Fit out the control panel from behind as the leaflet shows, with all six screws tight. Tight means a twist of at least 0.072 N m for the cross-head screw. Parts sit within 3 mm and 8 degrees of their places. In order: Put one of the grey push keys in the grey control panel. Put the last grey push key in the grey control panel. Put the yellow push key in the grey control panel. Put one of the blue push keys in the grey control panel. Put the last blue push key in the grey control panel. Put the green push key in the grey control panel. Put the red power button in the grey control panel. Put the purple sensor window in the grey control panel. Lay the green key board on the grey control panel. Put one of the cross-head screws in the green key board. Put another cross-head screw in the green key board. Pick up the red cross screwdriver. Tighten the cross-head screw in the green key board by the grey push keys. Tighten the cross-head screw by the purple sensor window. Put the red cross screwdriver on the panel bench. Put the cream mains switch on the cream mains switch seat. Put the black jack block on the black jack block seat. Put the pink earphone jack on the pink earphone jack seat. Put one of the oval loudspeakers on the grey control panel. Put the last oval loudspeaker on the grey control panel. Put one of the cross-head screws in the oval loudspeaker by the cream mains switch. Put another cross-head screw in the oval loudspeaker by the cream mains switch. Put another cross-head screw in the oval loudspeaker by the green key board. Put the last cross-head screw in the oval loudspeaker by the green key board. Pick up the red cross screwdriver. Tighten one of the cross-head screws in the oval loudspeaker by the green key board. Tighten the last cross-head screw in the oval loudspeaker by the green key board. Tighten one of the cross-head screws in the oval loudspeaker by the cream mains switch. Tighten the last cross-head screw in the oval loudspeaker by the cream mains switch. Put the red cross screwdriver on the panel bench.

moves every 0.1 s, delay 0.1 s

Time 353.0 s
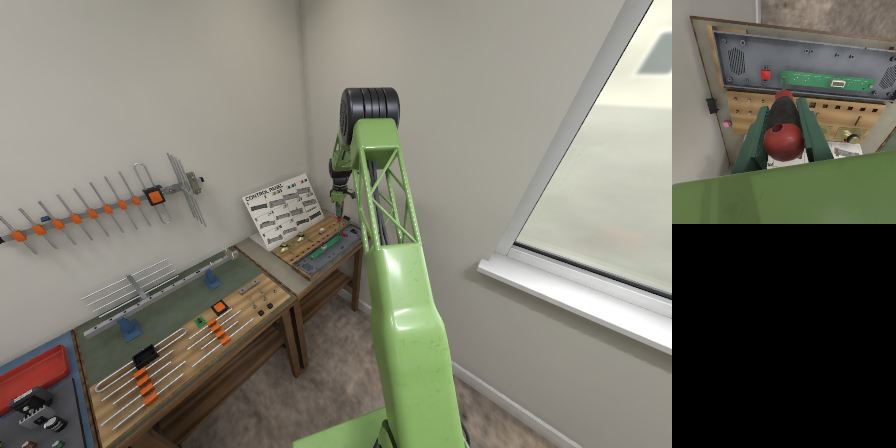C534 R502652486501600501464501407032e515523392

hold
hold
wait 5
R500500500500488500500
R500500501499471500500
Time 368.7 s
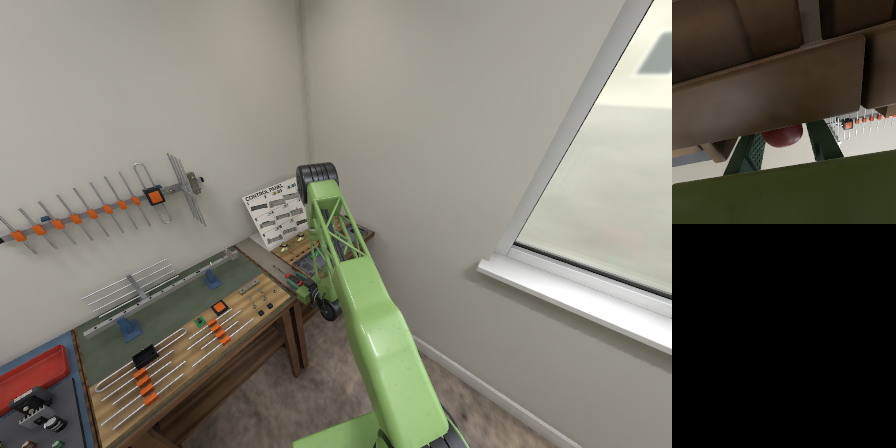C534 R446685419423506564436501423042e483570415

R501475503501491488500
R502488510501490487503
R504493513501489486503
R505495514501490486495
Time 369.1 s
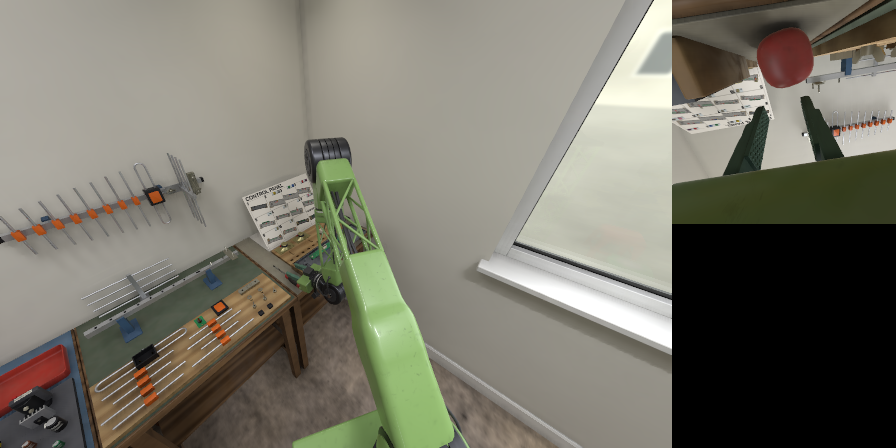C534 R446677420418517555446512416045e491553409

R505495514501490486500
R505496514500490486494
R505494514500490486500
R505495515501490486500
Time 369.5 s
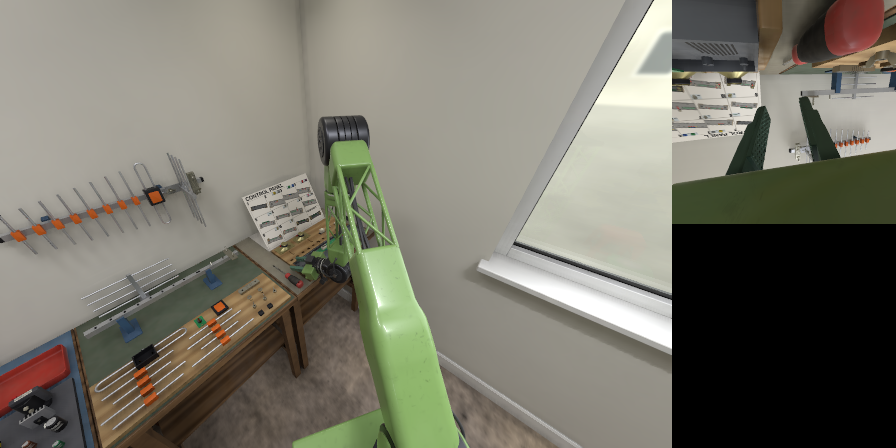C534 R448675427416534542464522409038e501537401

R506495515501490486500
R506495514501490486500
R506494514501490486500
R506494514501491486497
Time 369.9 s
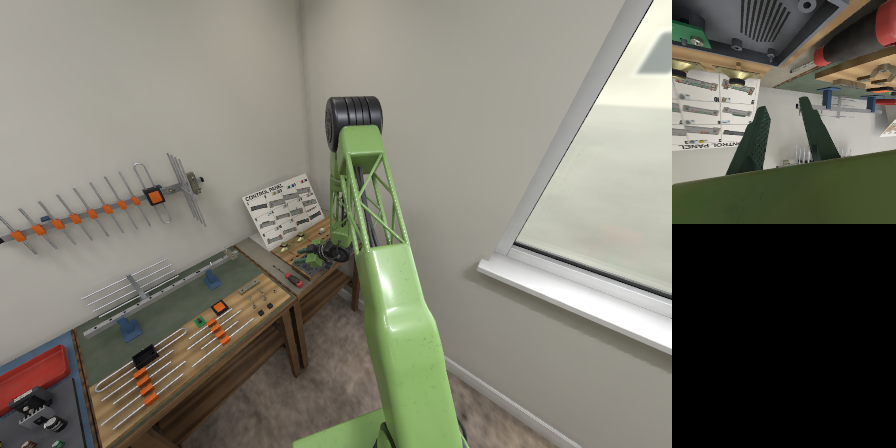C534 R451672433419551530484529406038e506526394

R507494514501491487500
R507495515501490487500
R509499522501490486500
R510504529501490486500
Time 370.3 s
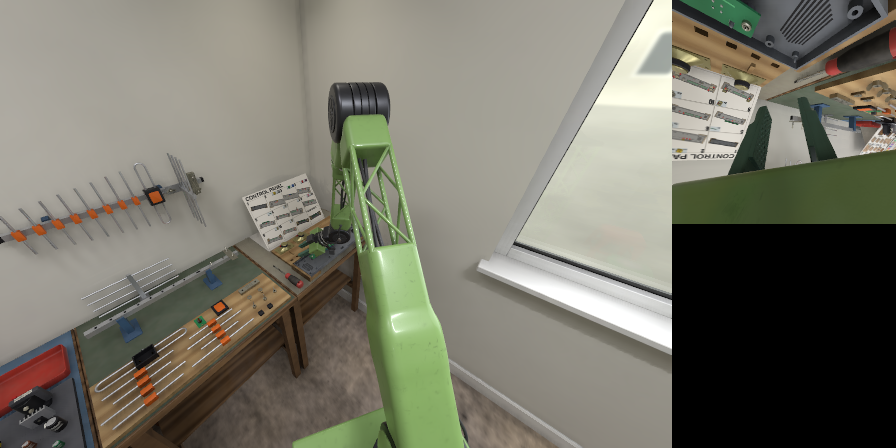C534 R454670440427566519505532405035e508520388

R511507533501490486500
R511507534501491486497
R511507533501491487500
R512508533502490487496
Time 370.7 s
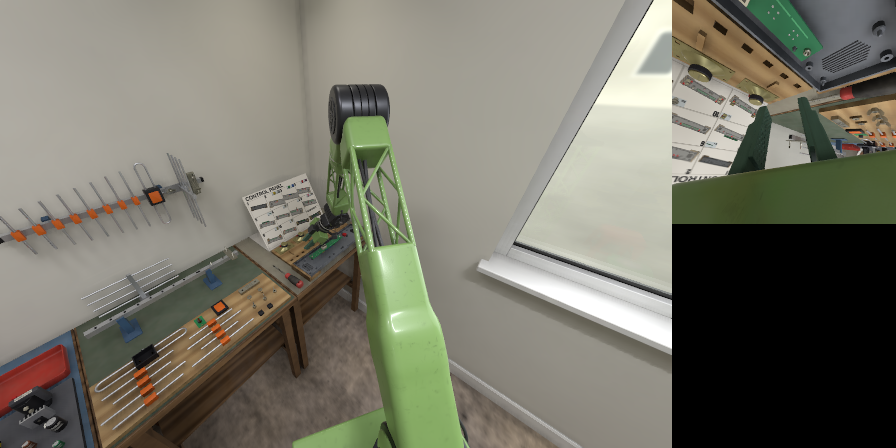C534 R459672455443581509528529409033e508523391

R513507533502490486500
R512507533501491486500
R513507534501491486500
R513507534502490486500
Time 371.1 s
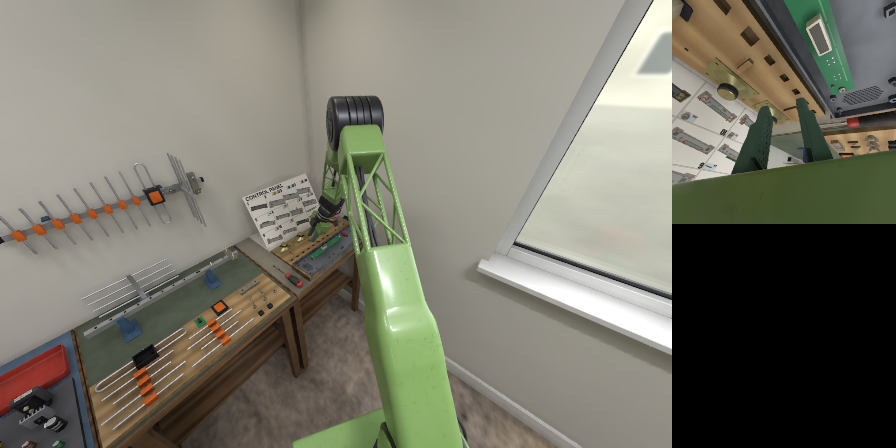C534 R465675468457590503545524414031e506528395

R513505533502490487500
R513505533501490487497
R513506534501490486500
R512506534502490486500
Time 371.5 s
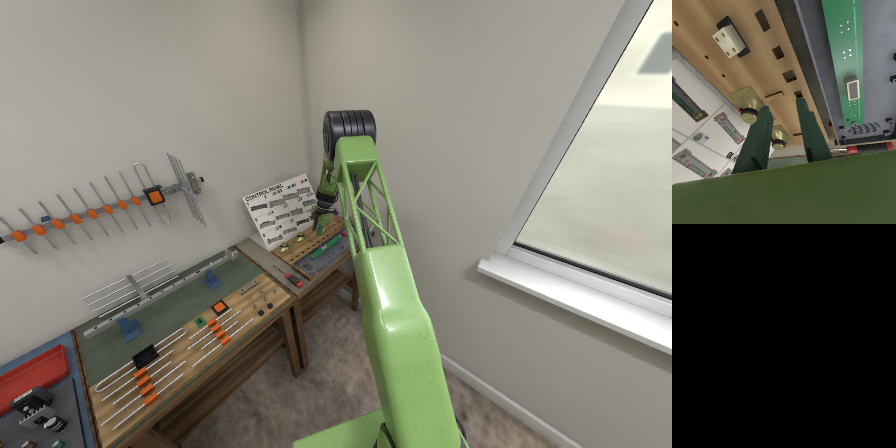C534 R472678486479598500563514424028e503540403

R512505534502490486500
R512505533501491487500
R508508524501494491500
R503512512501497496503
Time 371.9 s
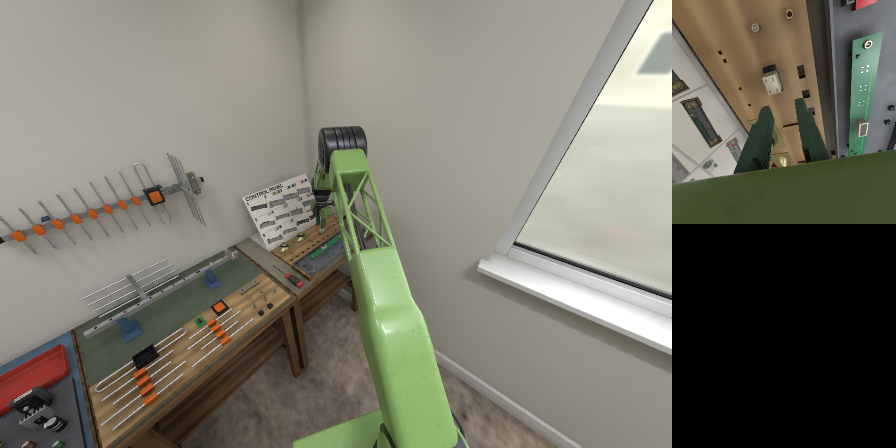C534 R477680501498600500575501433028e499550409

R500513505500499499503
R500514504500500500497
R501509503
R500503501
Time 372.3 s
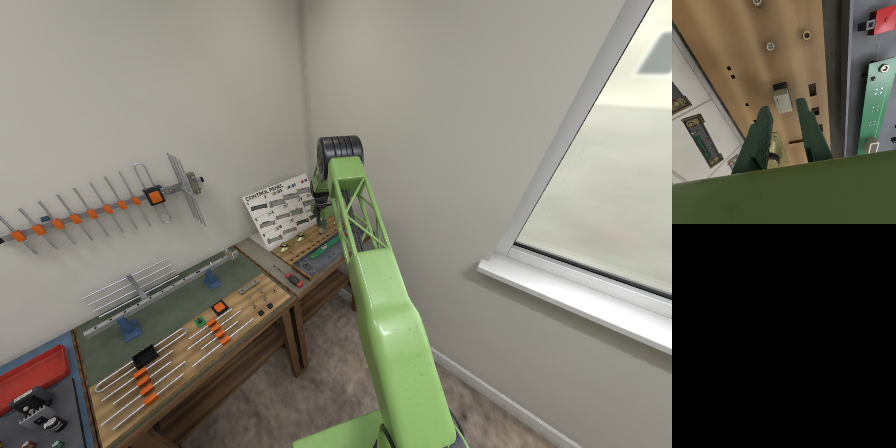C534 R477686503500600500575500434027e499555412

hold
hold
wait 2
R500508500
R500515500
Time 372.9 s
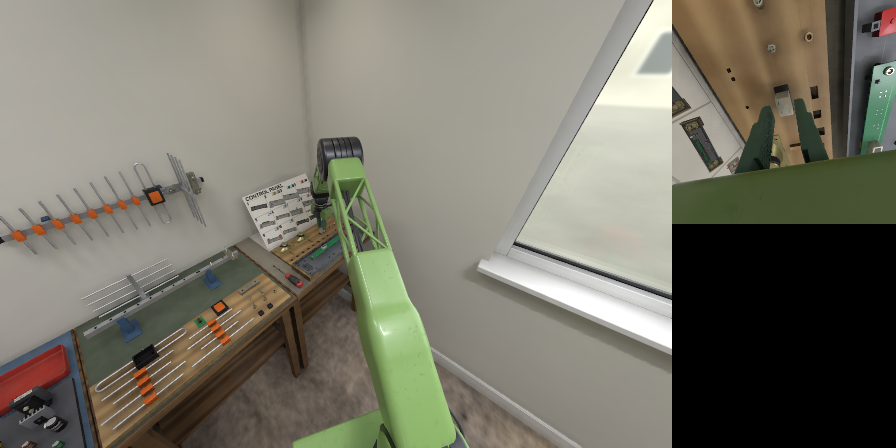C534 R477686504500600500575500434027e499555413

R500515500
R500509500
R500504500
hold
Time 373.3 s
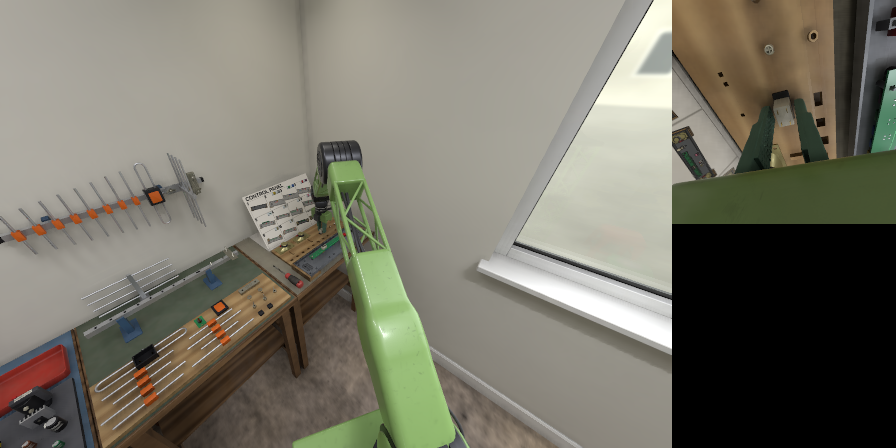C534 R477692504500600500575500434027e498558414

hold
R500500499500500500473
hold
hold
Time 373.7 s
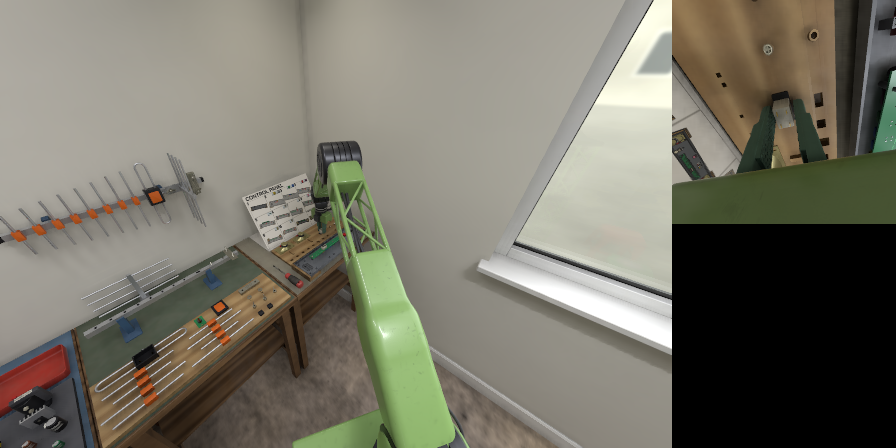C534 R477692503500600500575500434018e498558414

hold
hold
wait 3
R500497500
R500494501
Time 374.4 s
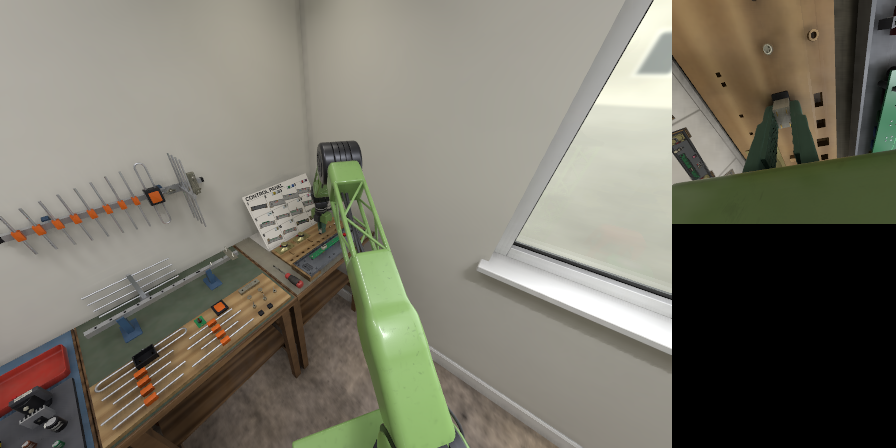C534 R477692503500600500575500434017e498558414

R500493500
R500494500
R500496500
hold
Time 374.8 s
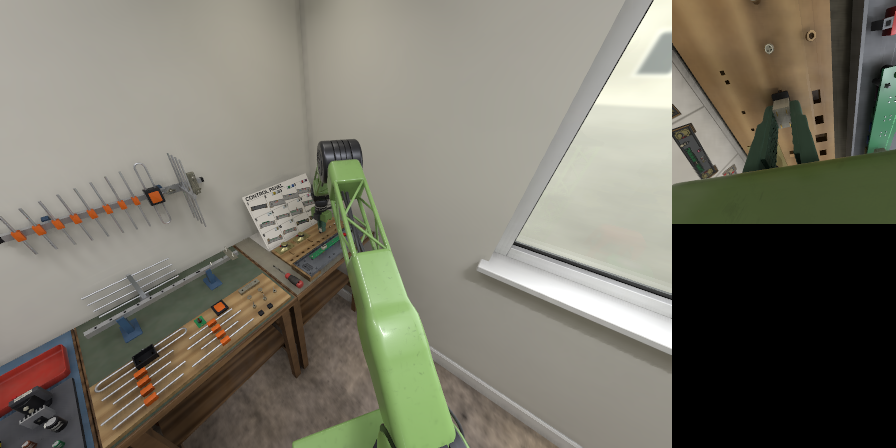C534 R477689503500600500575500434017e498556413

hold
R505487499499507500500
R510476498499513500500
R512480497500515500500
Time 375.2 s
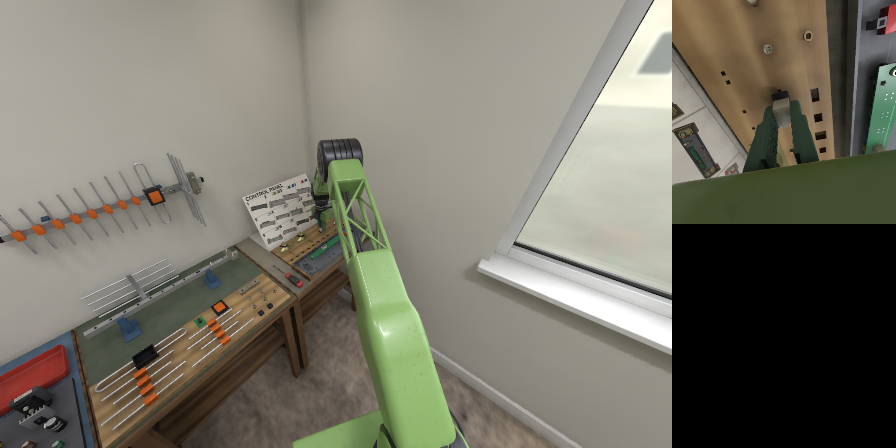C534 R479685503500600500571500429017e500553411

R510495498500516500500
R510501498500516500500
R511500497500515500500
R511499497500515500500
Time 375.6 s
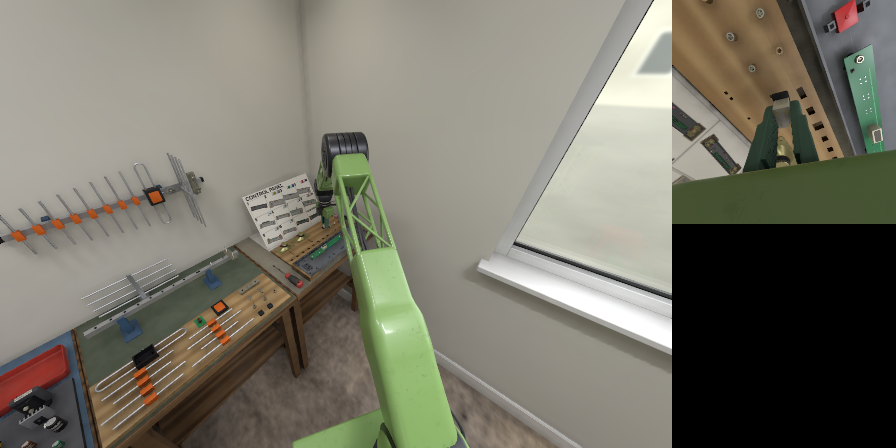C534 R484682502500600500551500414017e503550411

R510500497500516500500
R510500497500516500500
R510500498500515500500
R511500498500515500500
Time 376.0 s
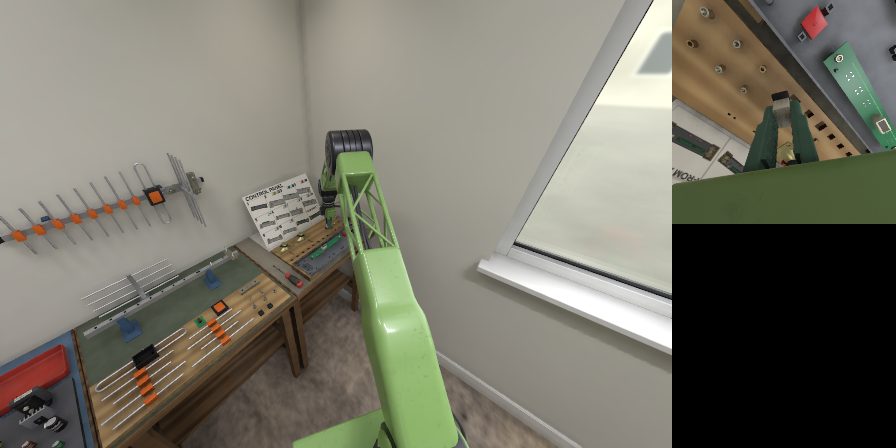C534 R488682501500600500532500405017e505549410

R511499497500515500500
R510499497500515500500
R510499498500515500500
R510500498499516500500
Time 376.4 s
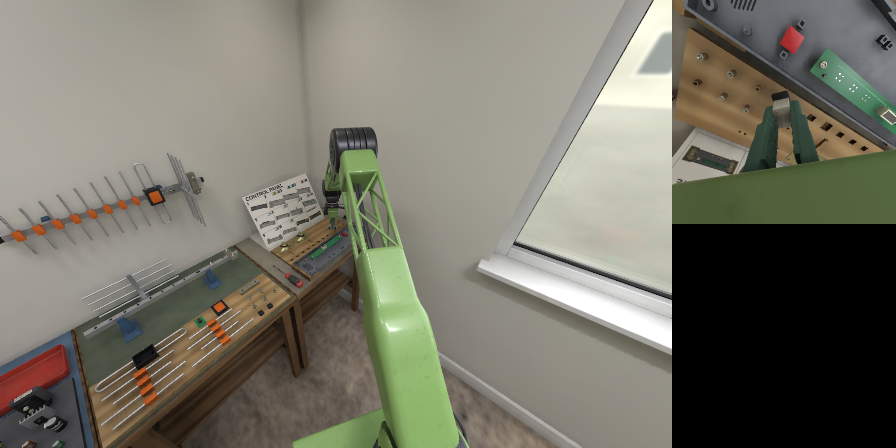C534 R493682499500600500506500400017e509547410

R511500497500516500500
R511500497500515499500
R511499498500515500500
R510500498500515500500
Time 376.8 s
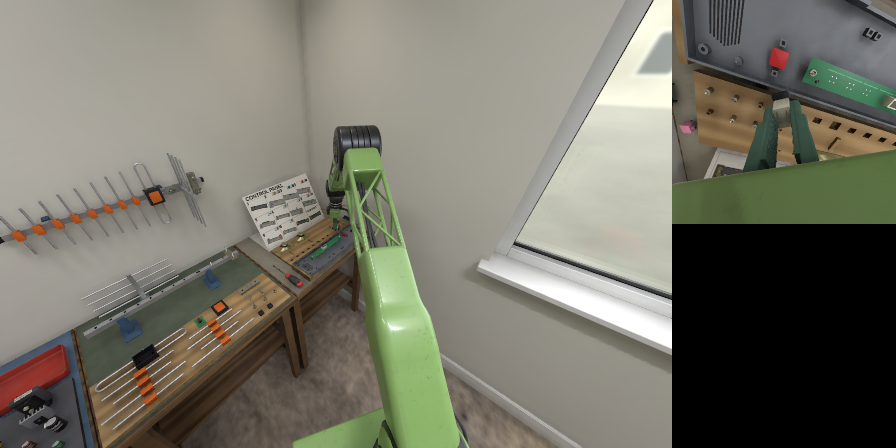C534 R497682498500600500485500401017e511546409

R510500497500515500500
R509500497500516500500
R510500498500516500500
R510499498500515500500
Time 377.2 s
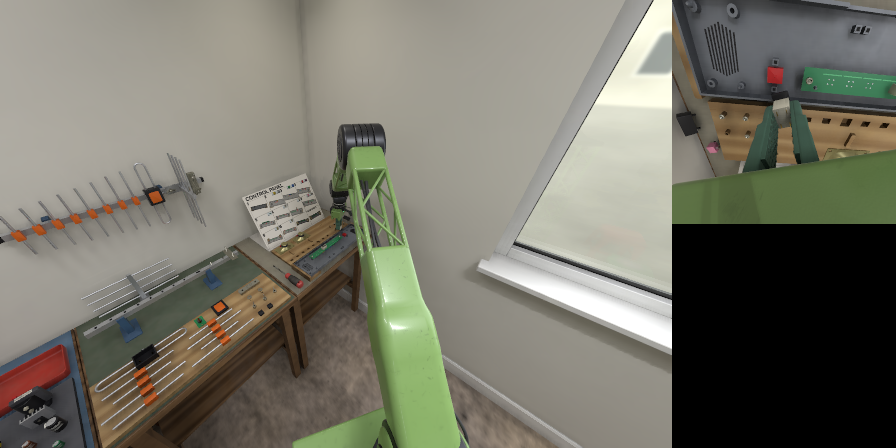C534 R501682497500600500462500408017e514545409

R511499497500515500500
R511500497500515500500
R510501498500514500500
R507502499500509500500
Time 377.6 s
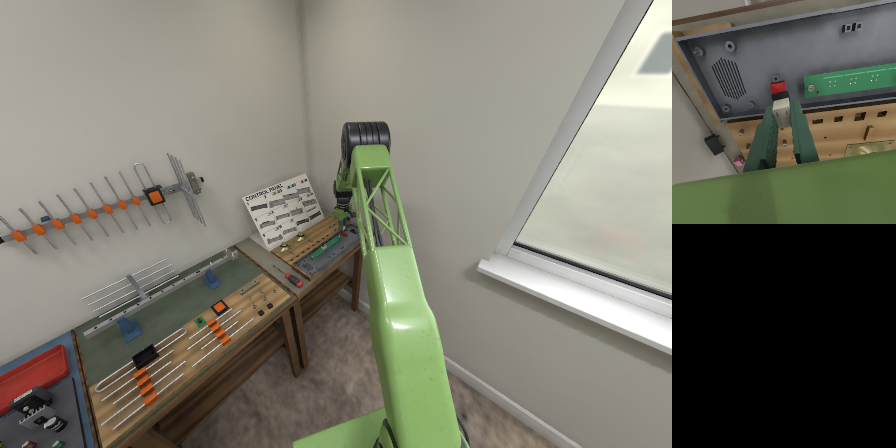C534 R506682496500600500441500419017e517543408

R504504499
R503506499
R503506499
hold
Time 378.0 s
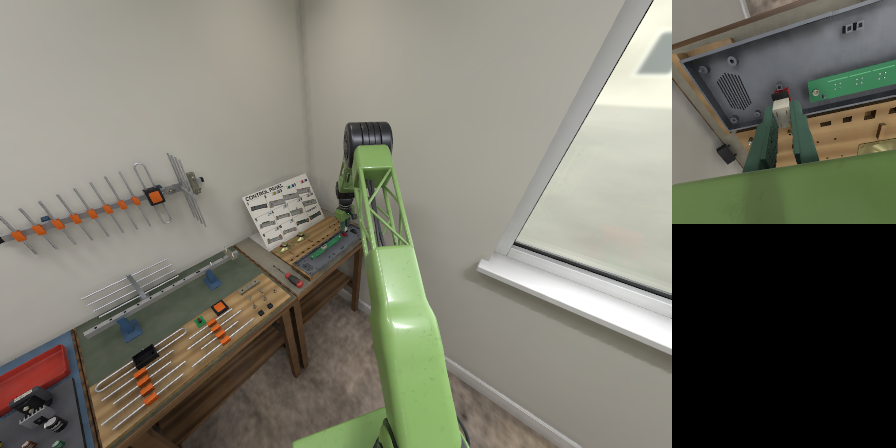C534 R509684495500600500435500424017e518544409

R500501500
hold
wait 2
R500502500
R500503500
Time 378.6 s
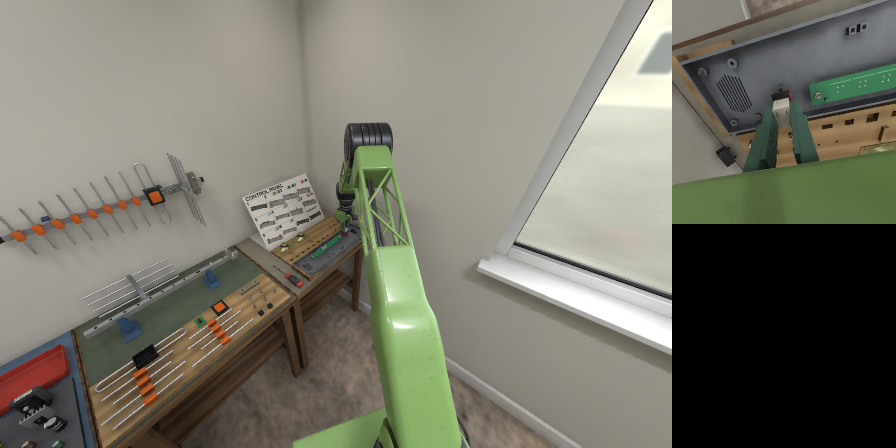C534 R509684495500600500435500424017e518545409

R500503500
R500503500
R500503500500500499500
R500503500
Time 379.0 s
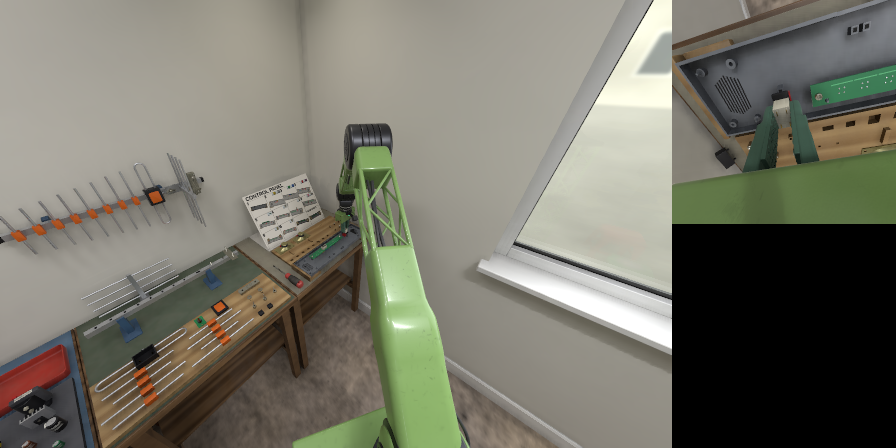C534 R509686495500600500435500424017e518545410

R500500500500500500500
hold
hold
hold
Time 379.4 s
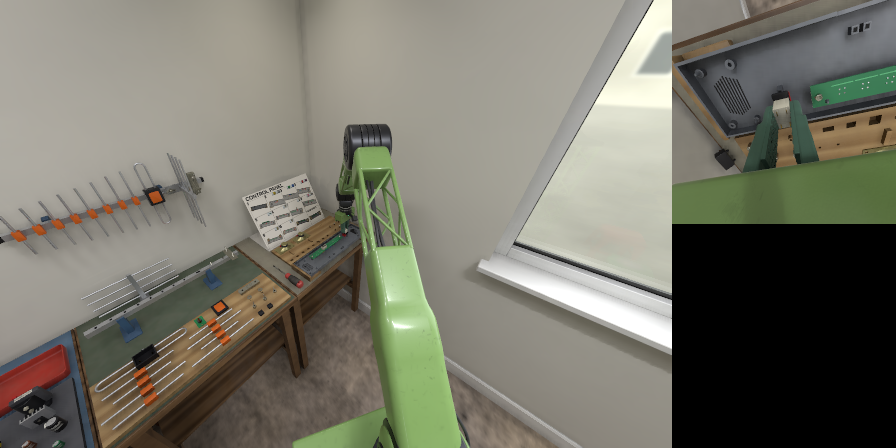C534 R509686495500600500435500424017e518545410

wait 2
R501500500
hold
R501500500
hold
R501501500
R501502500
hold
R500502500
hold
R500503501
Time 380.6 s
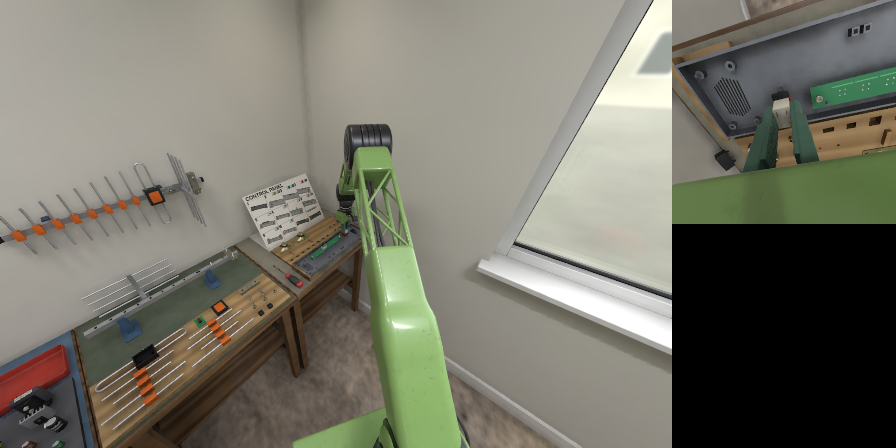C534 R509686495500600500435500424017e518545410

hold
R500503501
R501504500
hold
R500500500
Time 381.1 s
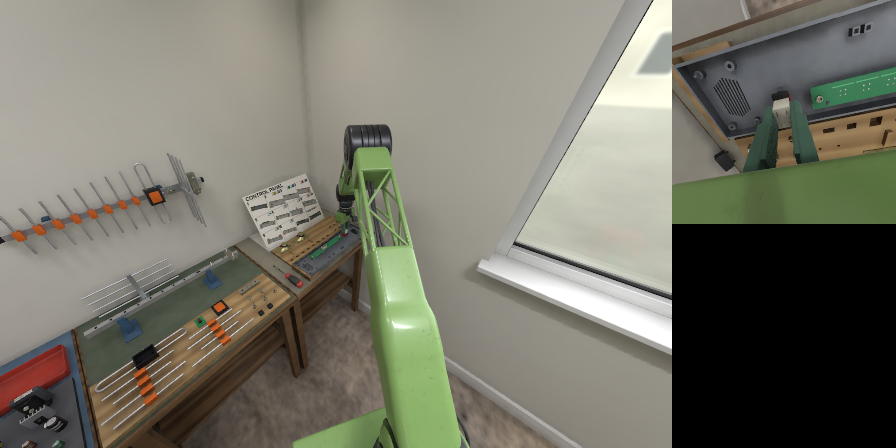C534 R509687495500600500435500424017e518546410

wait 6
R500502500
R500505500
R500508500
R500509500
